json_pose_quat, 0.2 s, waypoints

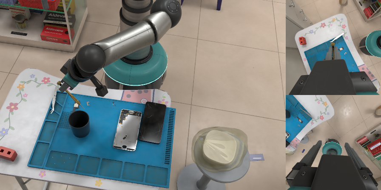R 431 14 926, 0 0 -100, 0 -100 0, 80. L 519 315 828, 22 -46 -86, -91 -42 0, 6. Camera 695 875 1589, -38 -43 -82, -80 60 6
{"right": {"position": [0.431, 0.014, 0.926], "rotation": [0.000, -1.000, 0.000, 0.000], "gripper": 0.080}, "left": {"position": [0.519, 0.315, 0.828], "rotation": [0.143, 0.814, -0.517, 0.223], "gripper": 0.006}}

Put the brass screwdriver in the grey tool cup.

{"left": {"position": [0.540, 0.345, 0.836], "rotation": [0.178, 0.819, -0.428, 0.338], "gripper": 0.005}}
